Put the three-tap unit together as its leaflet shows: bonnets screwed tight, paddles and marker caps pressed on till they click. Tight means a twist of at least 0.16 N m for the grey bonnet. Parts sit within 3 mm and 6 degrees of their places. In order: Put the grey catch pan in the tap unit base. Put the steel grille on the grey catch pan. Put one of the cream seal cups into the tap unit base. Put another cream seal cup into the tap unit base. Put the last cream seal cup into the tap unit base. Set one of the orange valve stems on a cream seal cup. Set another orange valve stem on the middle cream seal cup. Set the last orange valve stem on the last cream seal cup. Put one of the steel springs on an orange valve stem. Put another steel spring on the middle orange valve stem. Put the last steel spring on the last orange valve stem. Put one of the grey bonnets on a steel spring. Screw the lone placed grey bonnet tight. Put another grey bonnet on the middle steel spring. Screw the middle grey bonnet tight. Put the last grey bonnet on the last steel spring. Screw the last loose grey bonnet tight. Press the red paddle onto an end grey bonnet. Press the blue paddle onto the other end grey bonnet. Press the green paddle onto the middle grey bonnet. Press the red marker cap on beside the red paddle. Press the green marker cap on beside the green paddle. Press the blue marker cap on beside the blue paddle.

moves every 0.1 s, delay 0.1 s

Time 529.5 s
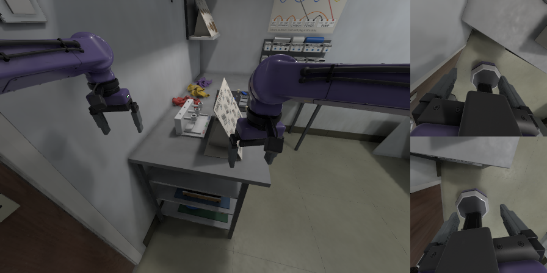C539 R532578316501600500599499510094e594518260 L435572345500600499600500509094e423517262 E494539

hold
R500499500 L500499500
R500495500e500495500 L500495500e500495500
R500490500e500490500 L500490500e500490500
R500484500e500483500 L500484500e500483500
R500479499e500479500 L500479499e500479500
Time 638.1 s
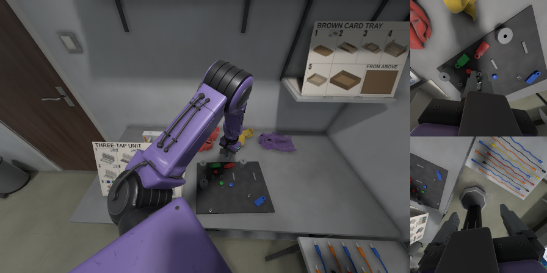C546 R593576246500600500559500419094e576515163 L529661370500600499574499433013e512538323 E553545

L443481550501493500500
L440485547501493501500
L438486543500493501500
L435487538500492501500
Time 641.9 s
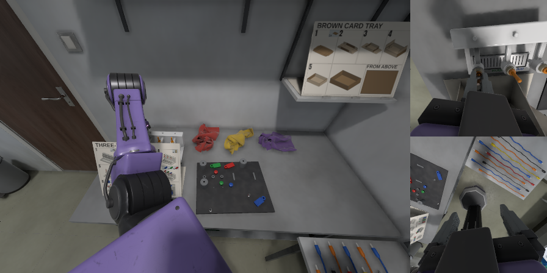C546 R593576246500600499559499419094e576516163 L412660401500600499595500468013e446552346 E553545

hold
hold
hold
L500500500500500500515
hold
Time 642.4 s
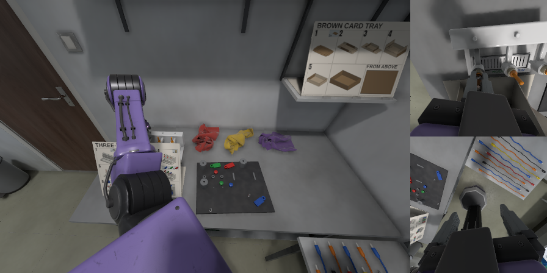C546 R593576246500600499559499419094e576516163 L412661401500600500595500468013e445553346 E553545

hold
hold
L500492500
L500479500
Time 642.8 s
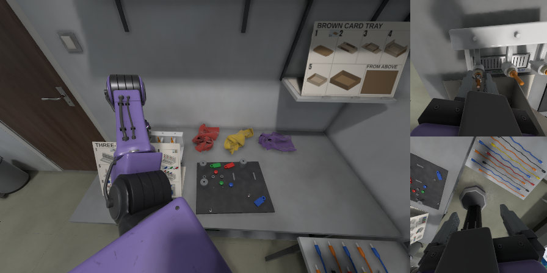C546 R593576246500600499559499419094e576516163 L412661401500600500595500468028e445552346 E553545

L504463501
L510451502
L524449505500499500504
L543456508500498500500
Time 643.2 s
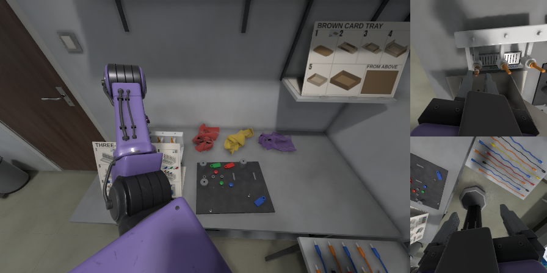C546 R593576246500600499559499419094e577516163 L414648402500600500595500468029e448545343 E553545

L560469510499498500500
L569480511499498500500e543484497
L572488510499497500500
L573493507499497500500
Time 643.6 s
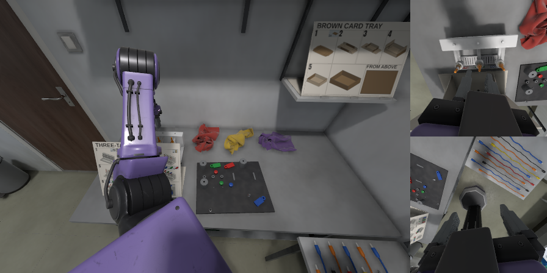C546 R593576246500600499559499419094e576516164 L435637405500600500596500471032e461536341 E553545

L574497502500497500500
L575499497500497499500
L574502490500497499500
L573505483500497499500
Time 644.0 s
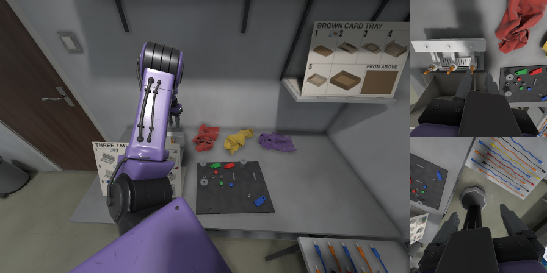C546 R593576246500600499559499419094e576516163 L462636405500600500597500475032e476533339 E553545

L570508477500496500500
L568511471499496500500
L562514464499496499500e537496479
L555517456500496499500
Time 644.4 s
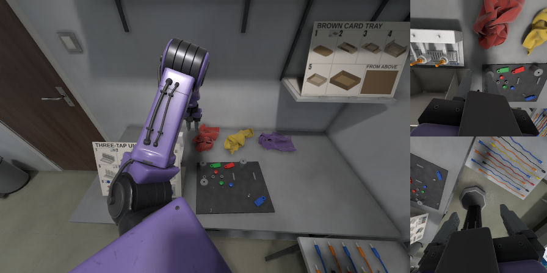C546 R593576246500600499559499419094e576515163 L487639397499600500598500480032e490531333 E553545

L546519449500496499500
L539519443500496500500
L531520438500497500500
L524521434500497500500
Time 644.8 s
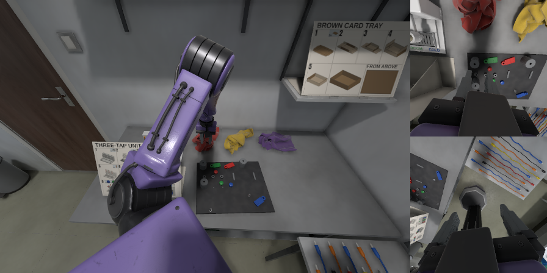C546 R593576246500600499559499419094e576515163 L504646378500600500599500485032e502528323 E553545

L518522432499497499500
L513524431499497499500
L508526430499497500500
L504528430500497500500
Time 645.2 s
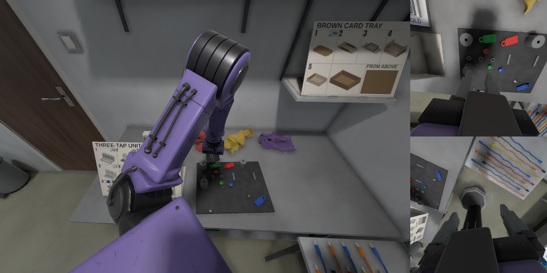C546 R593576246500600499559499419094e576515164 L510654353500600500599500489032e506525315 E553545

L500530431499497500500
L497532432
L494536434499498500500
L492541438
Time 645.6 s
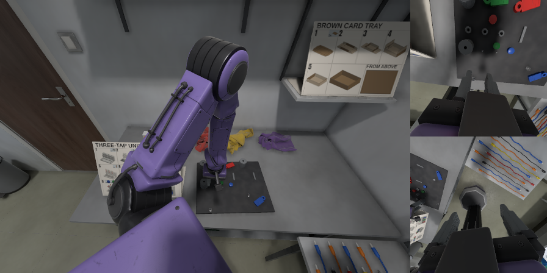C546 R593576246500600500559499419094e576516164 L510666328500600500600500492032e506527317 E553545

L492541450500498499500
L495538467
L497529483e495541528
L499516493e497523515
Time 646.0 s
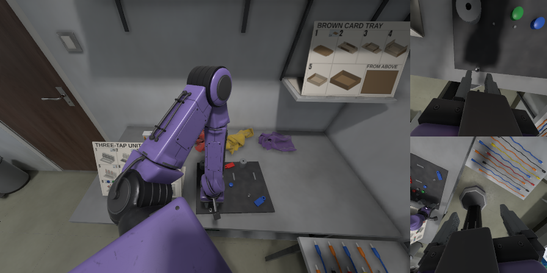C546 R593576246500600500559499419094e576516163 L507680311500600500600500494032e504543334 E553545

hold
hold
hold
hold
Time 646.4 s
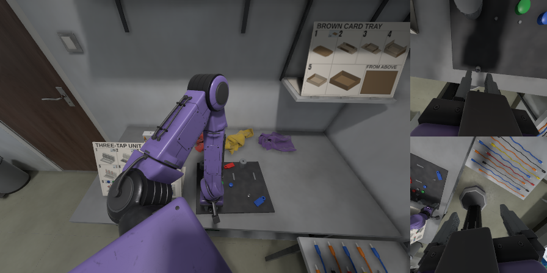C546 R593576246500600500559499419094e577516164 L507683310500600500600500494032e503549338 E553545

L498510501
L497520501
L498524501
L500521501
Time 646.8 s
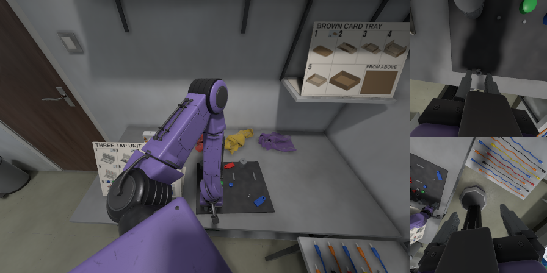C546 R593576246500600500559499419094e576516164 L506687310500600499600500494032e503553340 E553545

L501515501
L501509500
L501504500
hold
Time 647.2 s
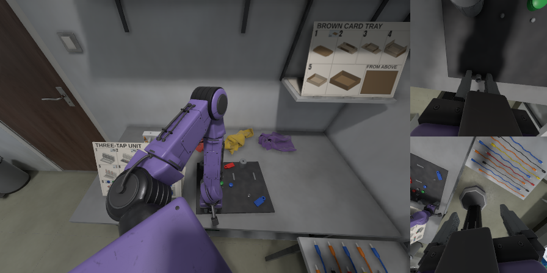C546 R593576246500600500559499419094e576516163 L507693310500600500600500494032e504560341 E553545

hold
hold
L499500500500500500476
hold
hold
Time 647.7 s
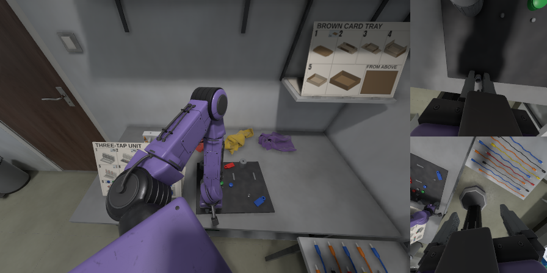C546 R593576246500600499559499419094e576516163 L507693310500600500600500494013e504560341 E553545

hold
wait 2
L502486502
L504470506
L508456519
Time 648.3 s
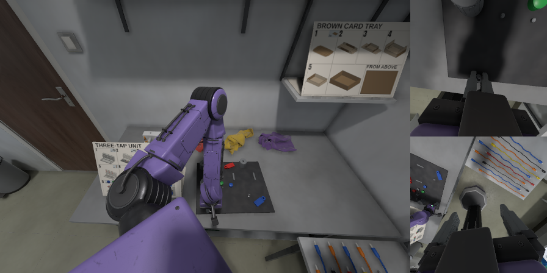C546 R593576246500600499559499419094e576516163 L507690311501600499600499494013e503555340 E553545

L511450534
L513452550
L514457560
L513462568
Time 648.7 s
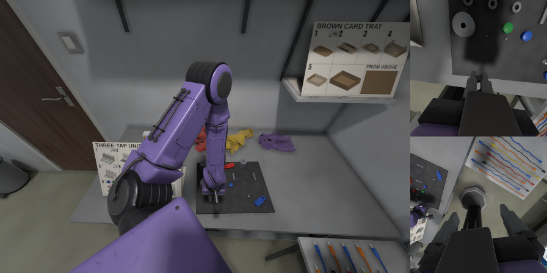C546 R593576246500600499559499419094e577516164 L510675321501600499600499494013e504537330 E553545

L510465571
L505469572
L500473572
L493476572
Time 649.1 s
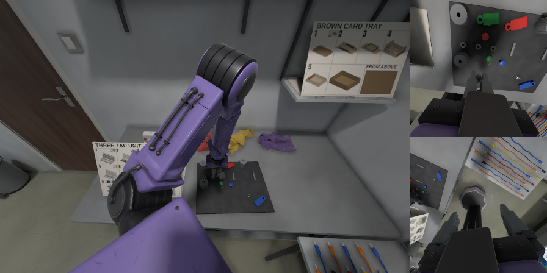C546 R593576246500600499559499419094e576516164 L514662346501600499600499494013e510530316 E553545

L485477572
L475479570
L466481568e482512528
L455485562
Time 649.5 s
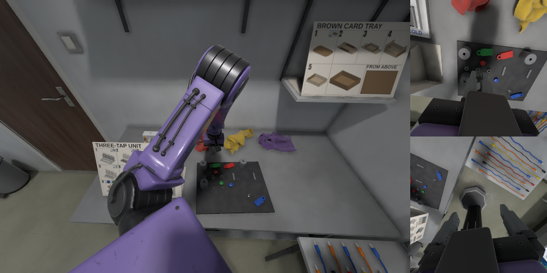C546 R593576246500600500559499419094e576516163 L510654372501600499600499494013e508532322 E553545

L446489555
L438492545
L433493536
L430494526
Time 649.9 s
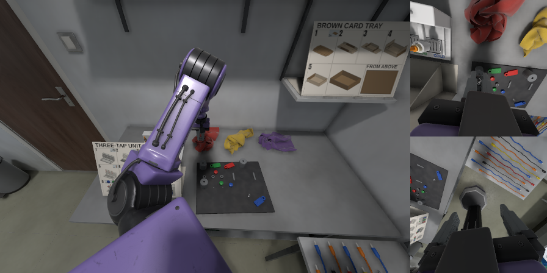C546 R593576246500600500559500419094e576516163 L489649394501600499600499494013e494536335 E553545

L428496518
L426500510e463505514
L424502505
L424504502
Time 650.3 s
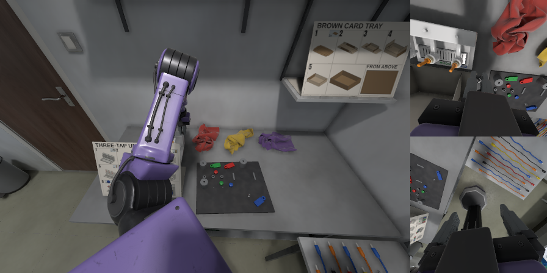C546 R593576246500600500559500419094e576516163 L463647401501600499600499494013e479538341 E553545

L427505500
L440506498
L456505497
L472505497
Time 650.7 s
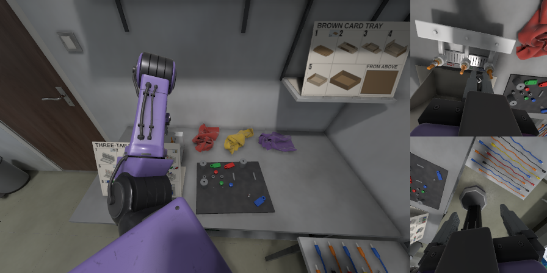C546 R593576246500600500559499419094e577516163 L438649401501600499600499494013e467541344 E553545

L482504498
L491503498
hold
hold
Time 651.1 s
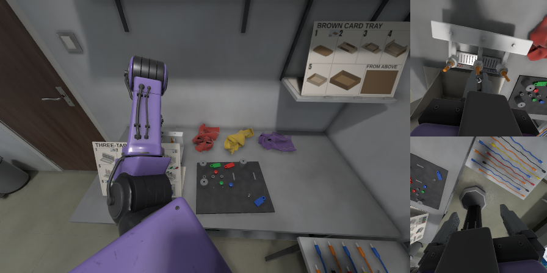C546 R593576246500600499559499419094e576516163 L432651401500600500600499494013e463542345 E553545

hold
hold
L500502499
L501504499
L501506498
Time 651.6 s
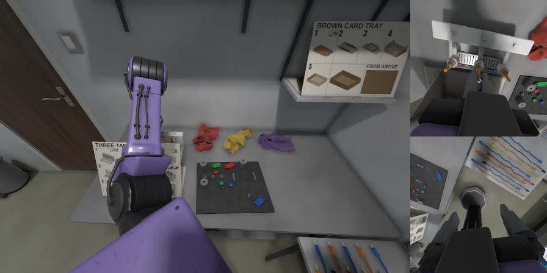C546 R593576246500600499559499419094e576516163 L432651401500600500600500494013e463542345 E553545

L500508498
L500510499
L500512499
L501514500
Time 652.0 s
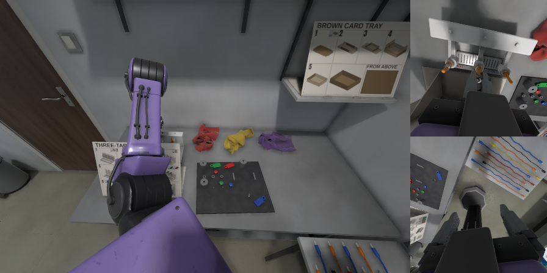C546 R593576246500600499559499419094e576516163 L432654400500600499600500494013e463543345 E553545

L500515500
L500514501
L499513500
L499509500
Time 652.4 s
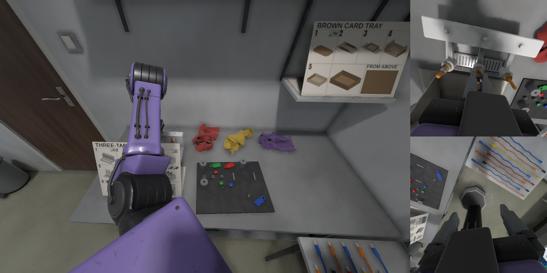C546 R593576246500600499559499419094e576516163 L432659400500600499600499494013e462547347 E553545

hold
hold
hold
hold
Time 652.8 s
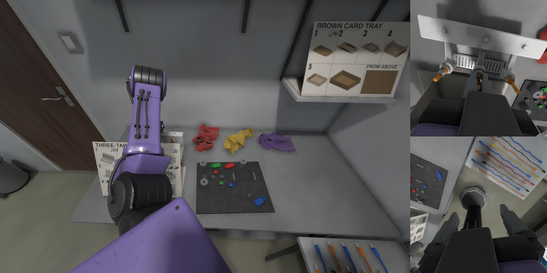C546 R593576246500600500559499419094e576516164 L432661400500600500600500494013e461548348 E553545

L500500500500500500515
hold
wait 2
L500498500
L500486500
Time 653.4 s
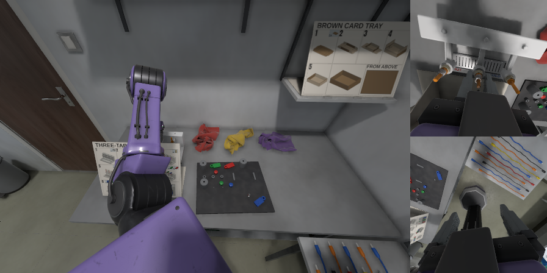C546 R593576246500600499559499419094e576516163 L432661400500600500600500494028e461548347 E553545

L501472500
L503458505500501500500e511478490
L505452512500504500504e511480491
L513457530500511500500
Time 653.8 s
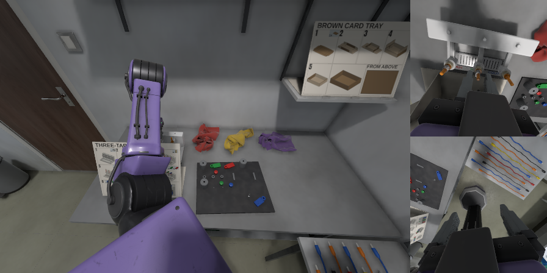C546 R593576246500600499559499419094e577515163 L432653400500600500600500493028e463543345 E553545

L521467548500518500500
L531480559499526500500
L539489559499530500500
L549497548500535500500
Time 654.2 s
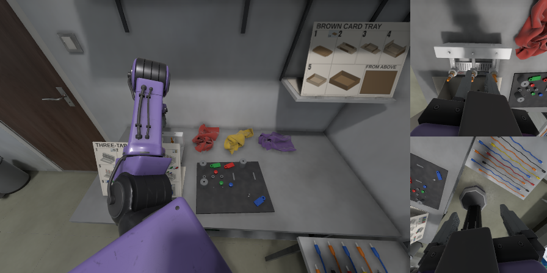C546 R593576246500600500559500419094e576516164 L439640415500600499596500474032e465545347 E553545

L558502532501539500500
L564506510501541500500
L565510490501541500500e531489495
L564512473501538499500e534473488
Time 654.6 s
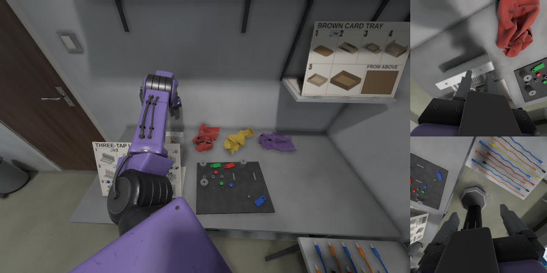C546 R593576245500600499559499419094e577516163 L458640428499600499574500433032e469556350 E553545

L561512463500535499500
L557511456500532500500
L554511452500530500500
L552512448500528500500
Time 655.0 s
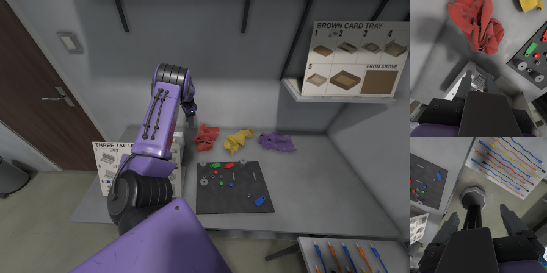C546 R593576246500600499559499419094e576515163 L481644417499600500537500407032e480545345 E553545

L550512446500527500500
L549513445499525500500
L548514444499525499500
L546516443499524500500
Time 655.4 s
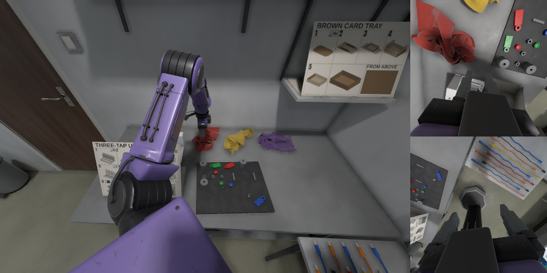C546 R593576246500600499559499419094e576515164 L499649398499600501503501400032e488536337 E553545

L545516443499524500500
L545516444499524500500e527494481
L546515444499524499500
L546516445500523499500
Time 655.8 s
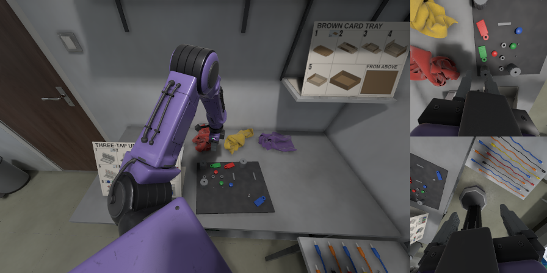C546 R593576246500600499559499419094e576516163 L516655377499600500473500404032e497532331 E553545

L545516446500523500500
L544519446500524500500
L544522446499525500500
L545525446499525499500
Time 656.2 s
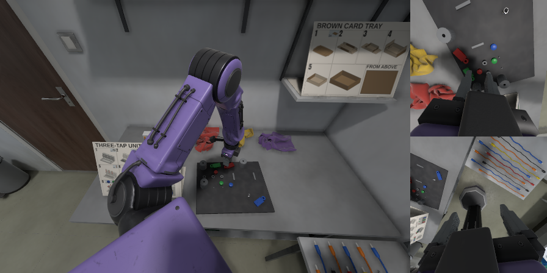C546 R593576246500600499559499419094e576516164 L532661357499600501446500416032e507533324 E553545

L545528448500526499500
L546531452500526499500
L544533458500525500500
L535533469500520500500
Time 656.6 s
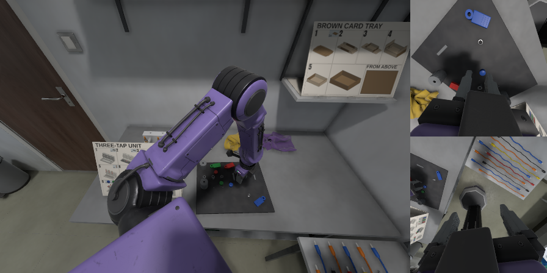C546 R593576246500600499559499419094e576516163 L549671338499600501422500438032e519540317 E553545

L523531481500513500500
L511521492500507499500
L504510498
hold
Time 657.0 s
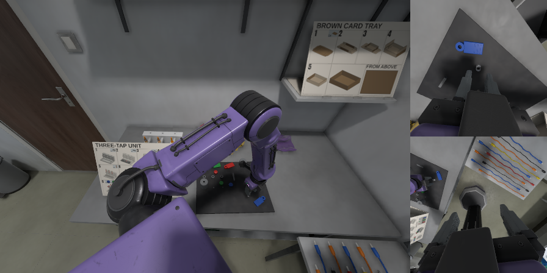C546 R593576246500600500559499419094e576516164 L558682329499600501411499455032e527551313 E553545

hold
hold
L499511500
L498521500
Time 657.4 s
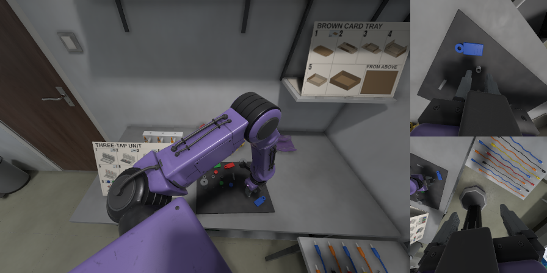C546 R593576246500600500559499419094e576516164 L559683329500600501411500455032e528552314 E553545

L498526500
L500523500
L500516500
L500509500
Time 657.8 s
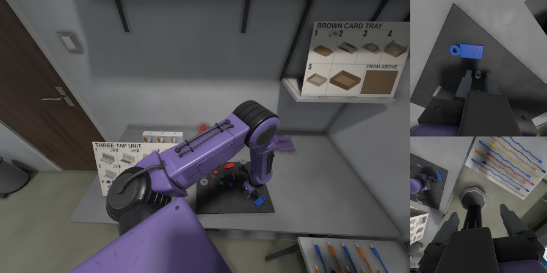C546 R593576246500600499559499419094e576516163 L559691329500600500411500455032e529560314 E553545

L500504500
hold
hold
hold
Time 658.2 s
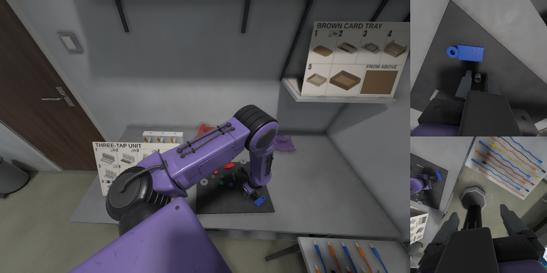C546 R593576246500600500559499419094e576516163 L559693329500600501411500455032e530561315 E553545

L500500500500500500476
hold
hold
hold
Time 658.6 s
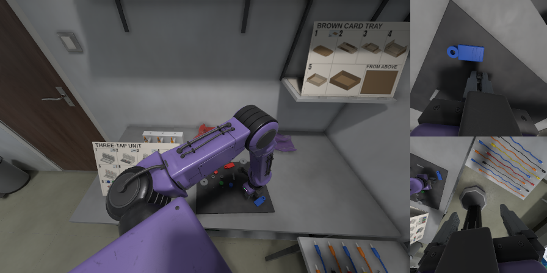C546 R593576246500600499559499419094e576516163 L558693329500600501411500455013e530561315 E553545

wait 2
L500485500e498486496
L499469504500498500500e494473496
L494455519500491500500e485463503
L487452537499483500500e477463512
